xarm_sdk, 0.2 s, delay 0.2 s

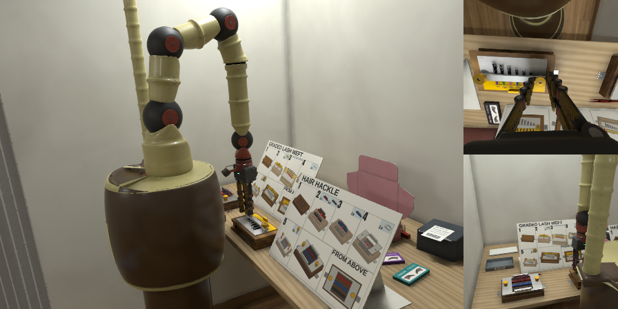R 314 119 85, 0 0 -100, -30 95 0, 31. Base. Camera 31 -1217 662, 17 95 -25, 98 -20 -9
arm.set_servo_cartesian([313.6, 119.4, 85.5, 179.9, -0.2, -162.3])
arm.set_gripper_position(200)
base.move(0.0, 0.0, 0.0)

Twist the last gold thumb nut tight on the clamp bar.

arm.set_servo_cartesian([313.9, 119.6, 85.7, 180.0, 0.2, -108.0])
base.move(0.0, -0.1, 0.0)
